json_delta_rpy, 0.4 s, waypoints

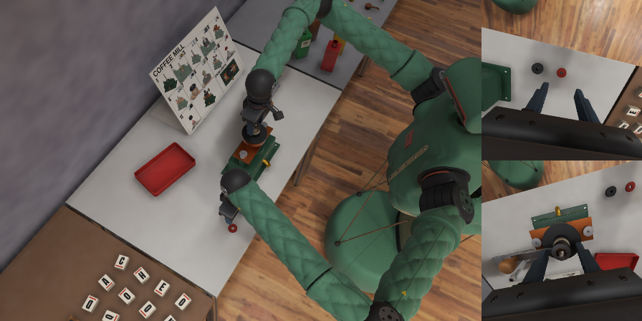R 715 68 225, 0 0 -100, 37 93 0, 54. L 738 356 130, 0 0 -100, 38 93 0, 50. Camera 691 897 1384, 4 -51 -86, -99 -15 4

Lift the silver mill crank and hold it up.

{"right": {"position": {"x": -0.4, "y": -0.3, "z": 1.1}, "rotation": {"roll": 0.2, "pitch": -0.3, "yaw": 0.3}, "grip": 0.15}, "left": {"rotation": {"roll": -0.1, "pitch": -0.1, "yaw": -0.1}}}
